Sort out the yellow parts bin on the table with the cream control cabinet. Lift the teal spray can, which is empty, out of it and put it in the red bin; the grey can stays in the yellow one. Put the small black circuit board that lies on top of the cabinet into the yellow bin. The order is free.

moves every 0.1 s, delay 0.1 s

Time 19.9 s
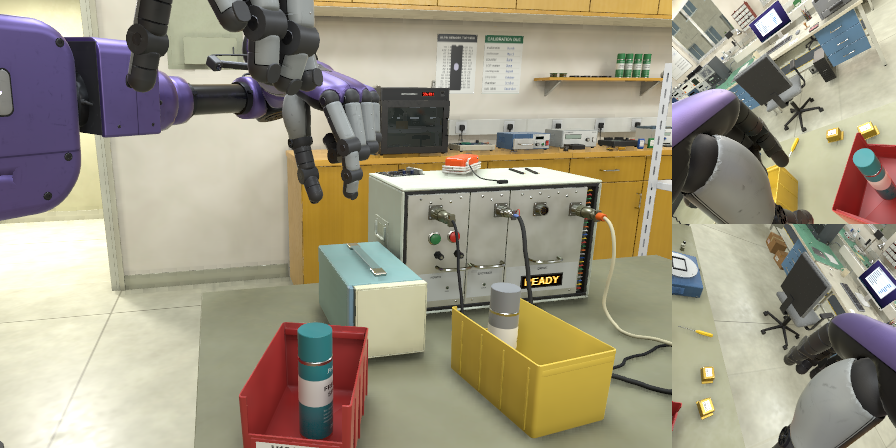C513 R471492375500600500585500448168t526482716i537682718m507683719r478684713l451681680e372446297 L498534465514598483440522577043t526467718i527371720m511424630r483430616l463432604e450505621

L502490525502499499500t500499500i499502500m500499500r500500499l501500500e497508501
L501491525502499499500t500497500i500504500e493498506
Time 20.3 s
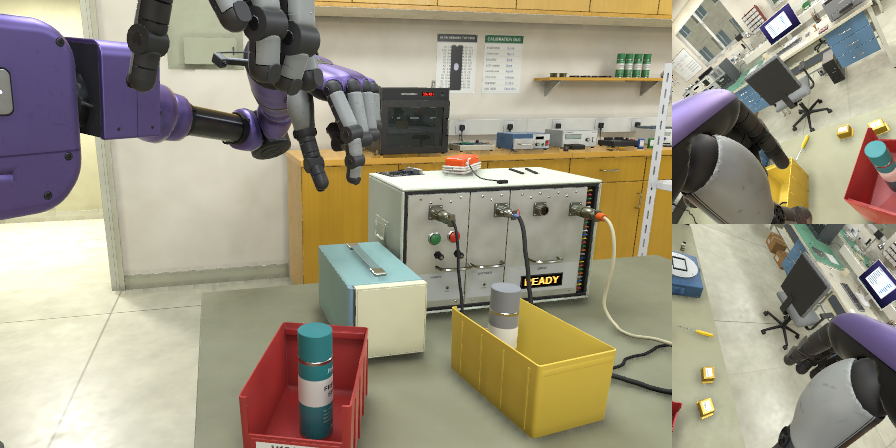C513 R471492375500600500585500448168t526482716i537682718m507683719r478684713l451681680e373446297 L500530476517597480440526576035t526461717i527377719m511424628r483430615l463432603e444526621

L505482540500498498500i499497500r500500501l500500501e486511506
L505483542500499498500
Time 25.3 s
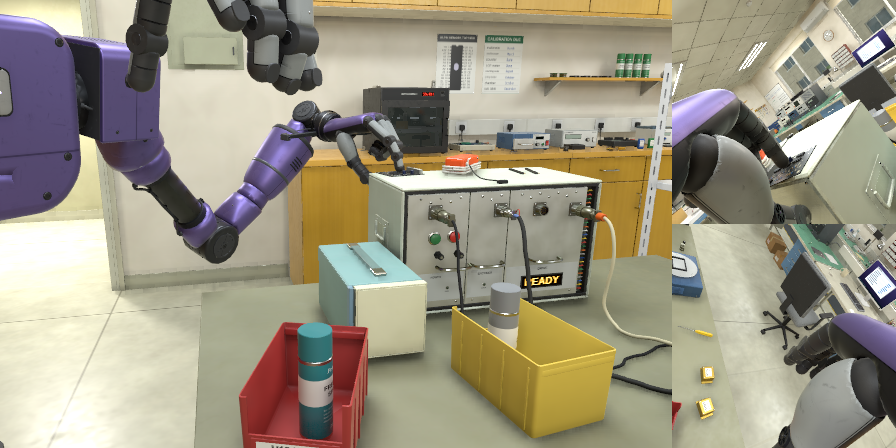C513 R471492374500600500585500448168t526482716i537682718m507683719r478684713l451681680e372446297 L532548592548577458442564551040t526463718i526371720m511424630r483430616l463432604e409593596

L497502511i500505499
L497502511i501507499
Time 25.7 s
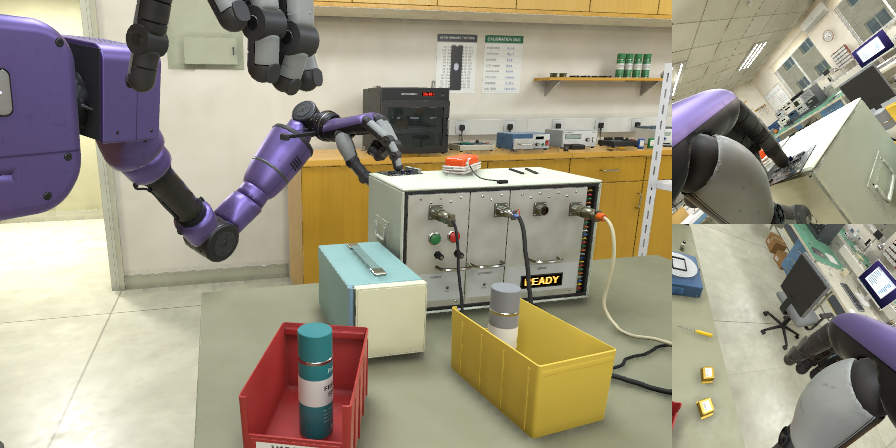C513 R471492374500600500585500448168t526482716i537682718m507683719r478684713l451681680e372446297 L531548596548577458442564551040t526463718i526370720m511424630r483430616l463432604e409591598

L498501505i500508499
L499500502i500509499
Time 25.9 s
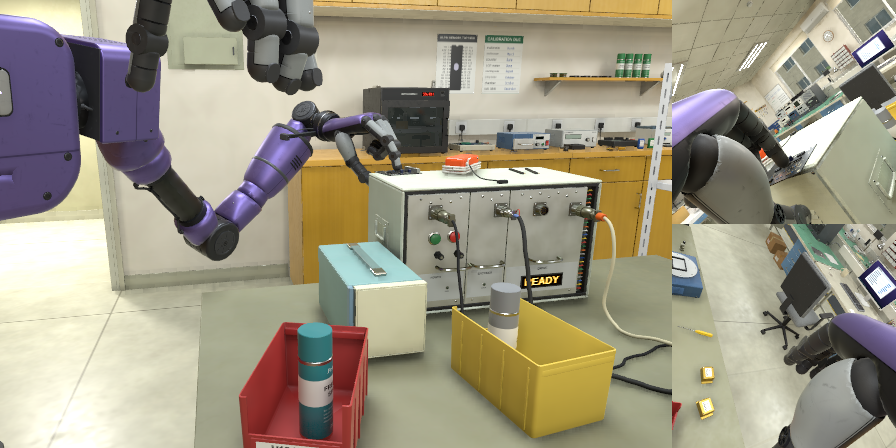C513 R471492374500600500585500448168t526482716i537682718m507683719r478684713l451681680e372446297 L531548597548577458442564551040t526463718i527371720m511424630r483430616l463432604e409591598

L499495501
L499490501i500508499
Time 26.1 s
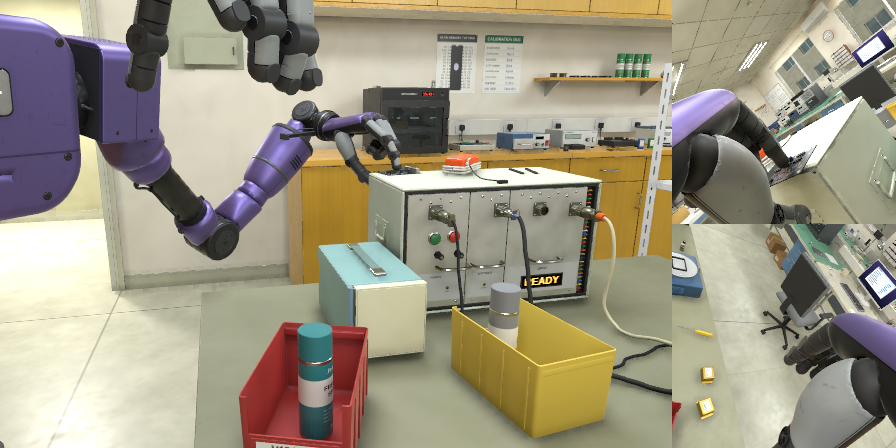C513 R471492374500600500585500448168t526482716i537682718m507683719r478684713l451681680e372446297 L531547597548577458442563551039t526463718i526373719m511424630r483430616l463432604e410591599

L499487501
L499488500i499499500
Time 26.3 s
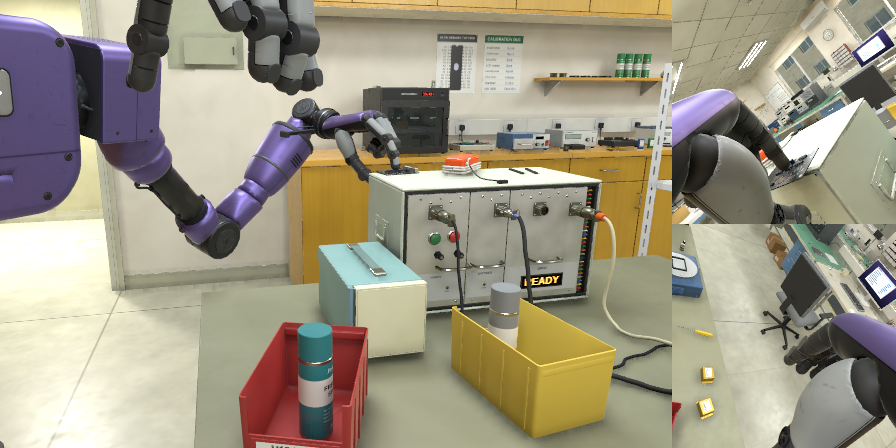C513 R471492375500600500585500448168t526482716i537682718m507683719r478684713l451681680e372446297 L531545597547578459442563551036t526463718i527378719m511424630r483430616l463432604e410589600

L498492500i499496501
Li500495501
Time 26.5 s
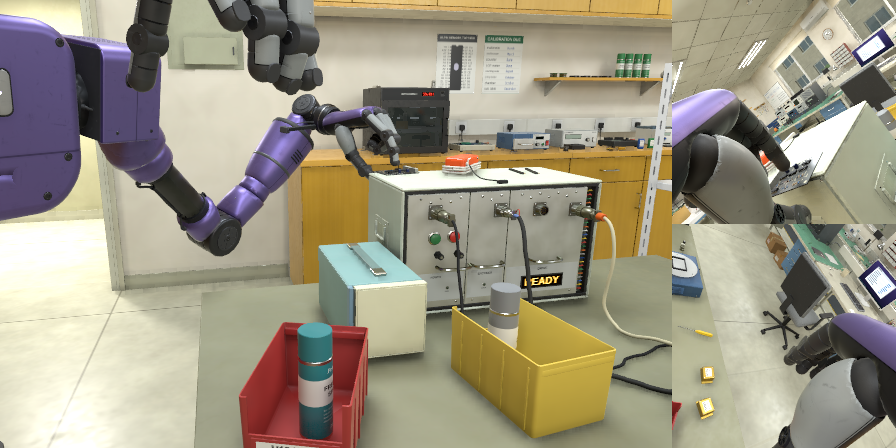C513 R471492374500600500585500448168t526482716i537682718m507683719r478684713l451681680e372446297 L531543597547578459441563552036t526463718i527377719m511424630r483430616l463432604e411588601

L499500501
hold
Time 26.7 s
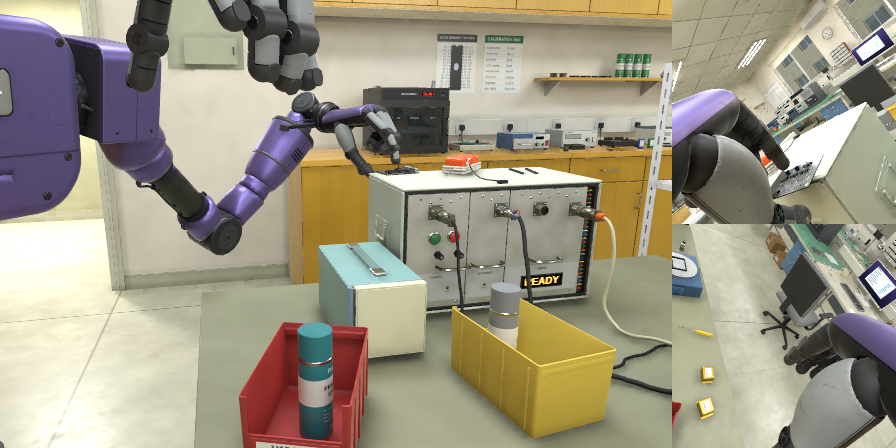C513 R471492375500600500585500448168t526482716i537682718m507683719r478684713l451681680e372446297 L531543597547578459441562552038t526463718i527374720m511424630r483430616l463432604e411588601

hold
hold
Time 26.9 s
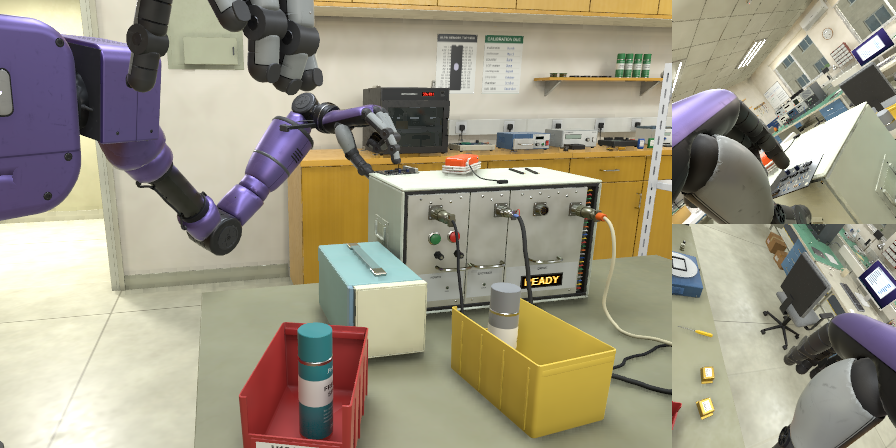C513 R471492375500600500585500448168t526482716i537682718m507683719r478684713l451681680e372446297 L531543597547578459442563552039t526463718i527374720m511424630r483430616l463432604e411588601

L499501500495500495500
L500503500491500490500
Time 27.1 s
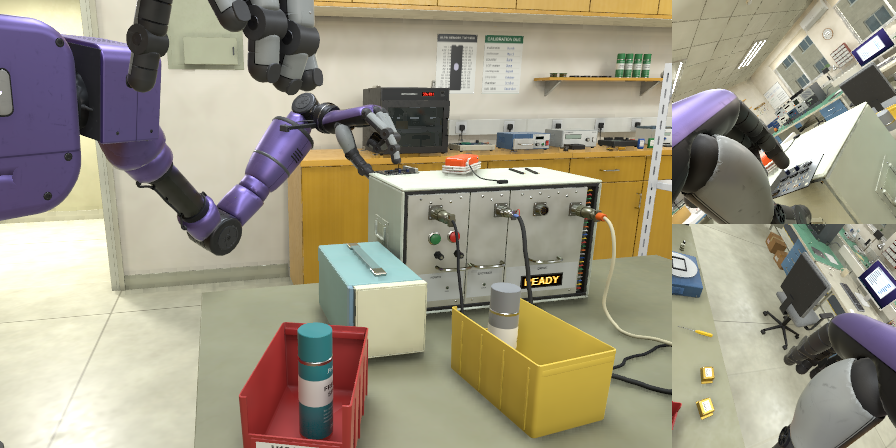C513 R471492375500600500585500448168t526482716i537682718m507683719r478684713l451681680e372446297 L531543597548577458442564551039t526463718i527373720m511424630r483430616l463432604e411590599

L501506500489500488500
L501506499489500489500
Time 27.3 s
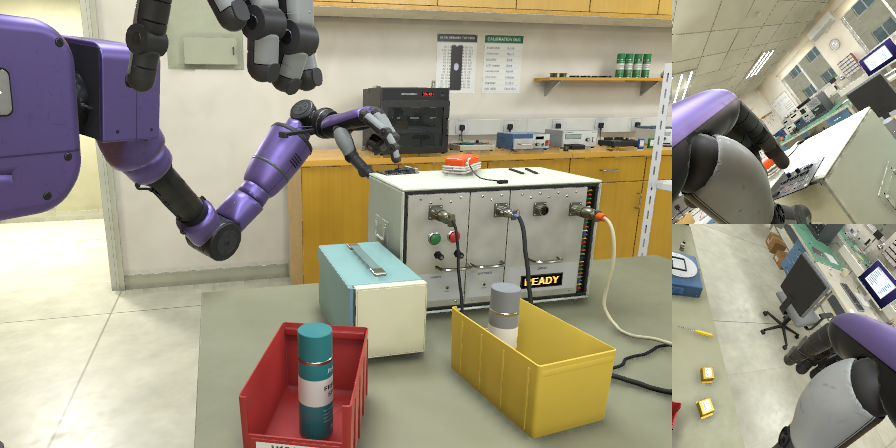C513 R471492375500600500585500448168t526482716i537682718m507683719r478684713l451681680e372446297 L531543597555569453448572546039t526463718i527373720m511424630r483430616l463432604e411595592

L501505498489500489500
L501504498490500490500
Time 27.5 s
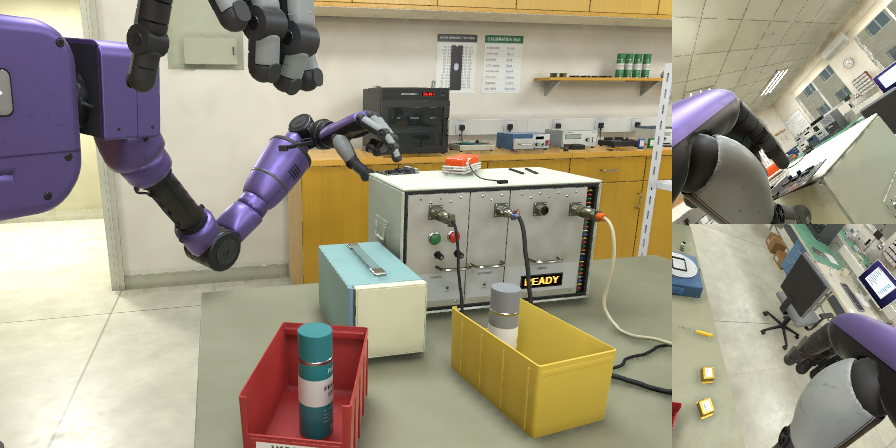C513 R471492375500600500585500448168t526482716i537682718m507683719r478684713l451681680e372446297 L532544596561560448455580540039t526463718i527373720m511424630r483430616l463432604e412600585

L500503499494500494500
hold
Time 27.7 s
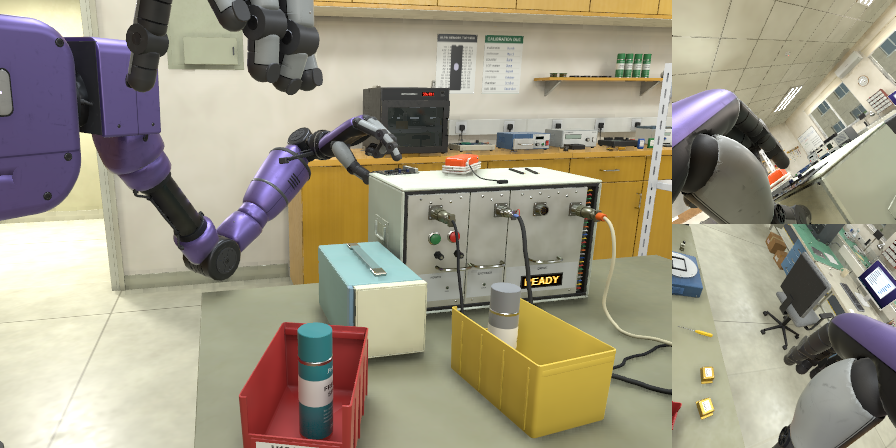C513 R471492375500600500585500448168t526482716i537682718m507683719r478684713l451681680e372446297 L533544595565551444461586534039t526463718i527373720m511424630r483430616l463432604e413603579

hold
Lt500493500i499505500
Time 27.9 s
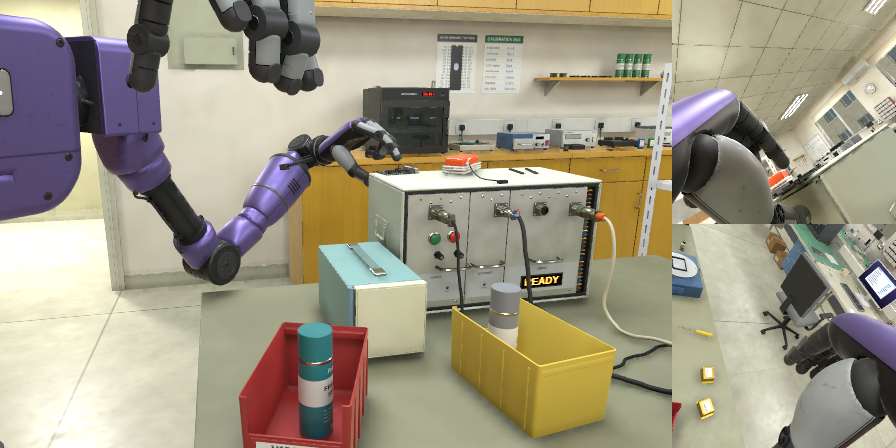C513 R471492375500600500585500448168t526482716i537682718m507683719r478684713l451681680e372446297 L533544595566550444462586533039t526463718i527373720m511424630r483430616l463432604e413603580

hold
Lt500493500i499506500
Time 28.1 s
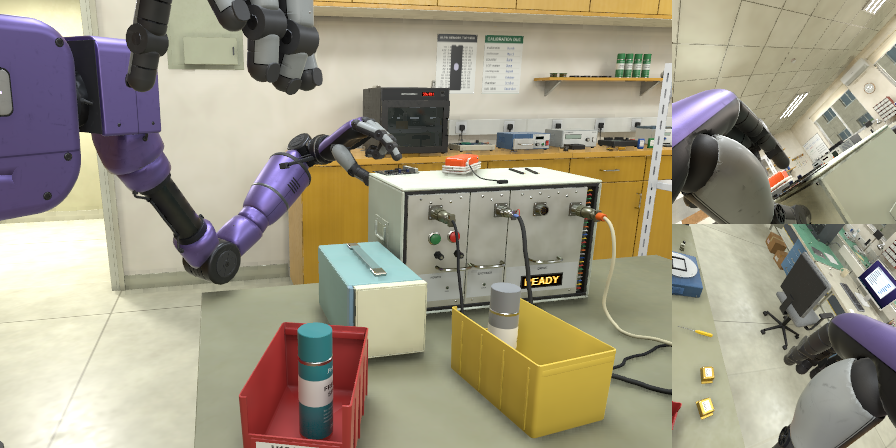C513 R471492375500600500585500448168t526482716i537682718m507683719r478684713l451681680e372446297 L533544595565551444461586533034t526460718i526375720m511424630r483430616l463432604e413603580

Lt500494500i500506500
Lt500494500i500507500
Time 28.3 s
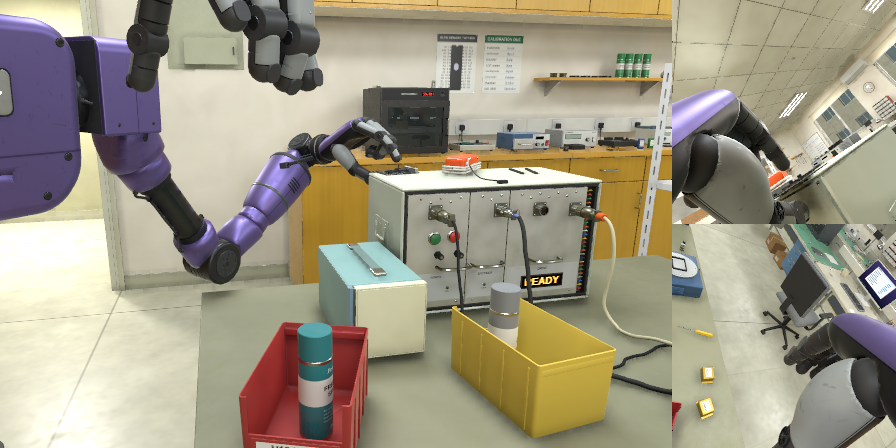C513 R471492375500600500585500448168t526482716i537682718m507683719r478684713l451681680e372446297 L533544595565551444461586534029t526456718i526378720m511424630r483430616l463432604e413603580

Lt500495500i500507499
Lt500496500i500507499
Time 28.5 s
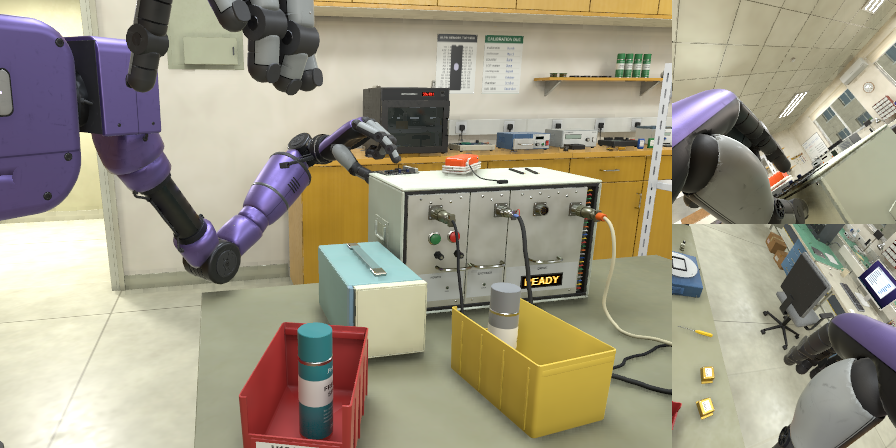C513 R471492375500600500585500448168t526482716i537682718m507683719r478684713l451681680e372446297 L533544595565551444461586534023t526452718i527382720m511424630r483430616l463432604e413603580

Lt500496500i500506500
Lt500496500
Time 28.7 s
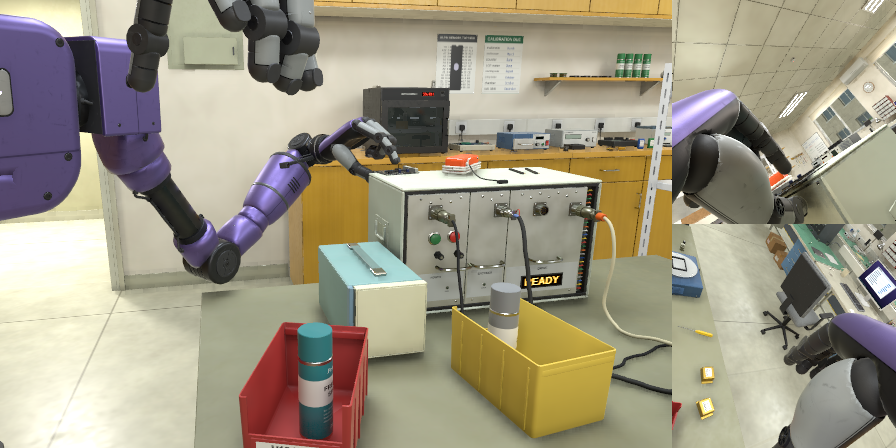C513 R471492375500600500585500448168t526482716i537682718m507683719r478684713l451681680e372446297 L533544595565551444461586534019t526450718i527386719m511424630r483430616l463432604e413603580

Lt500496500i500504500
Lt500496500i500506500
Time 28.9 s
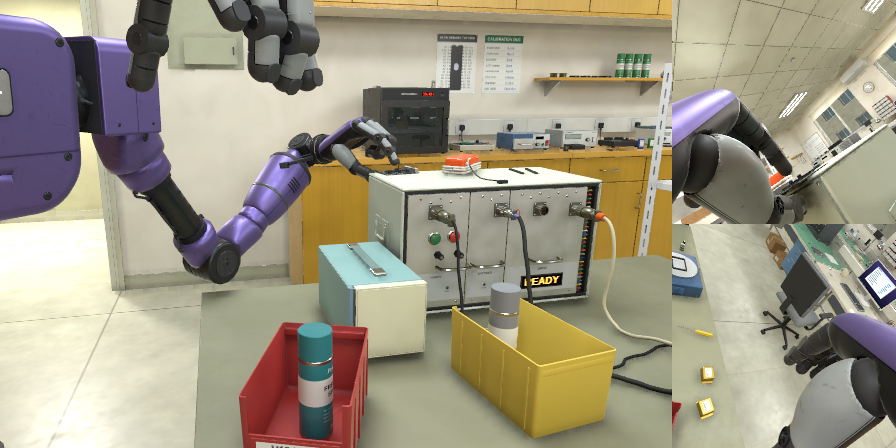C513 R471492375500600500585500448168t526482716i537682718m507683719r478684713l451681680e372446297 L533544595565551444461586534015t526447718i527388720m511424630r483430616l463432604e413603580

Lt500496500i500506500
Lt500496500i500506500
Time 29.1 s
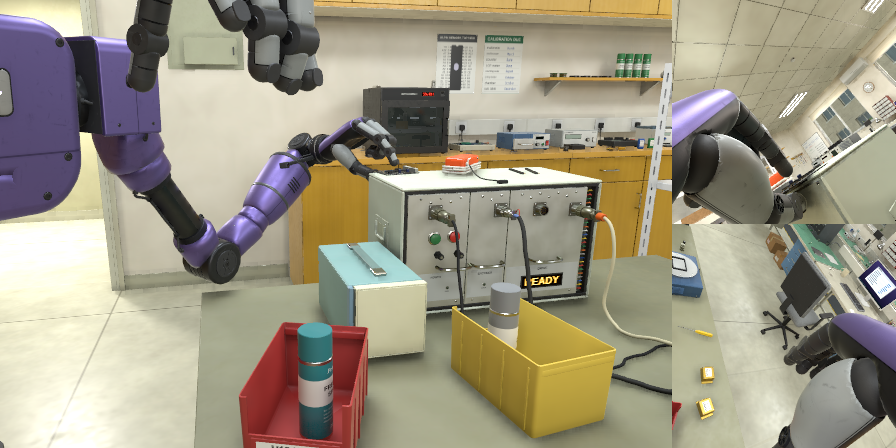C513 R471492375500600500585500448168t526482716i537682718m507683719r478684713l451681680e372446297 L533544595565551444461586534011t526445718i527392720m511424630r483430616l463432604e413603580

Lt500496500i500506500
Lt500496500i501506500
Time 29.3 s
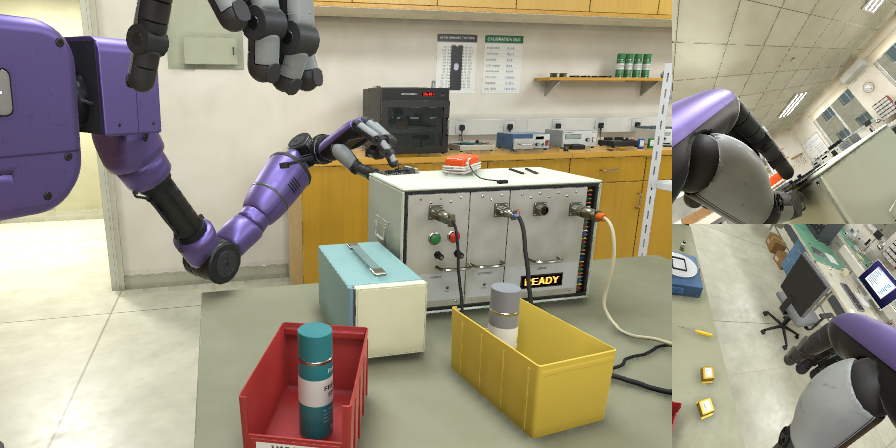C513 R471492375500600500585500448168t526482716i537682718m507683719r478684713l451681680e372446297 L533544595565551444461586534007t526442718i527395720m511424630r483430616l463432604e413603580

Lt500496500i501506500
Lt500496500i501506500
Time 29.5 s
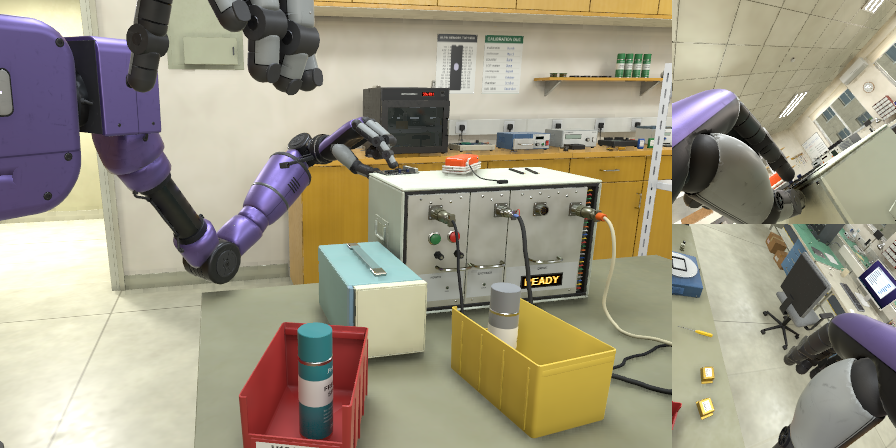C513 R471492375500600500585500448168t526482716i537682718m507683719r478684713l451681680e372446297 L533544595565551444461586534002t526440718i528399720m511424630r483430616l463432604e413603580

Lt499500500i500502500
Lt500492497i501510496m500500497r500500498l501500498
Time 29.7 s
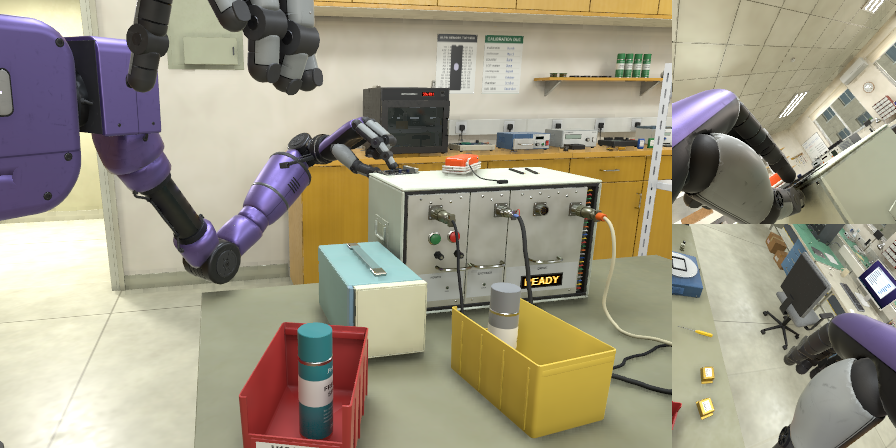C513 R471492375500600500585500448168t526482716i537682718m507683719r478684713l451681680e372446297 L533544595565551444461586534001t526439718i528401721m511424630r483430616l463432604e413603580

Lt502482494i503518493m500501494r500500495l501499495
Lt503475491i504524490r500500495
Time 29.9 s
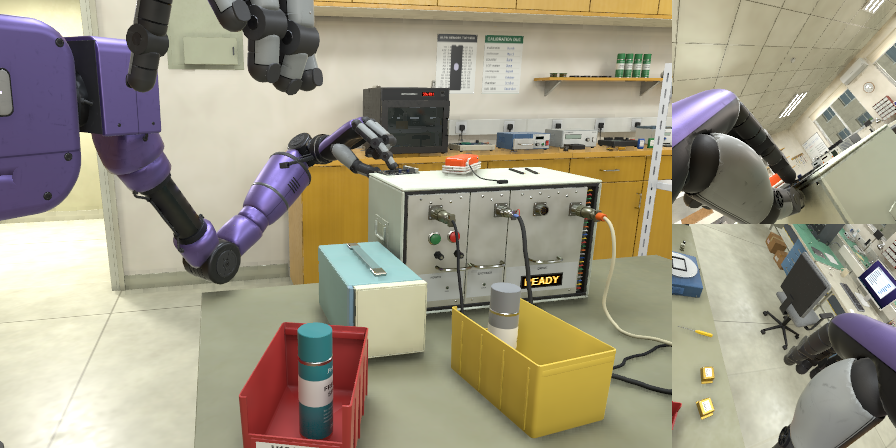C513 R471492375500600500585500448168t526482716i537682718m507683719r478684713l451681680e372446297 L533544595565551444461586533000t526438717i528402720m511424628r483430615l463432603e413603580

Lt502478493i504524491m500500494r500500495l501499496
Lt502481494m500500494r500499495l501499496
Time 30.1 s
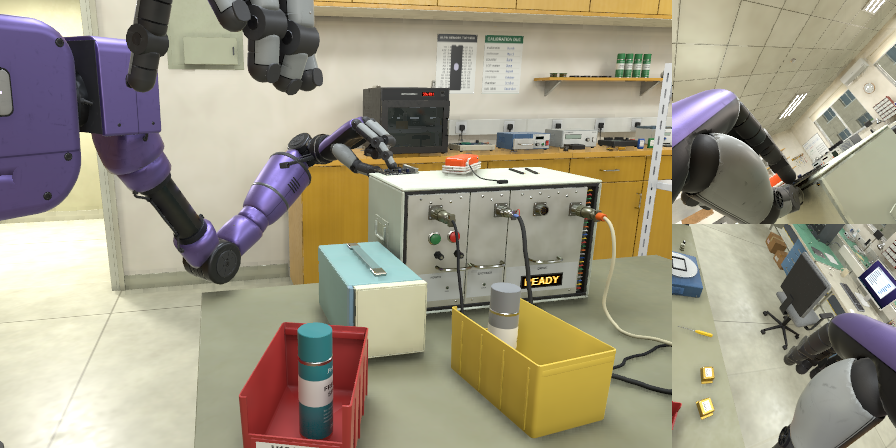C513 R471492374500600500585500448168t526482716i537682718m507683719r478684713l451681680e372446297 L533544595565551444462586533000t527434716i528402719m511424625r483430611l463431600e413603580

Lm500500494r500499495l501499496
Lm500500495r500499495l501499496
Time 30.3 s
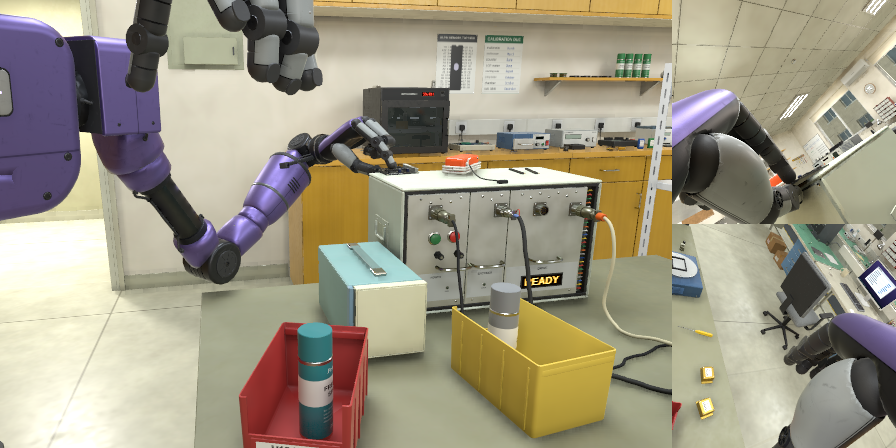C513 R471492374500600500585500448168t526482716i537682718m507683719r478684713l451681680e372446297 L533544595565550443462586533000t526434716i528402720m511424621r483429608l463430597e414603580

L499500501i504525490m500500495r499499495l500499496
L499495503m500500495r499499495l500499496
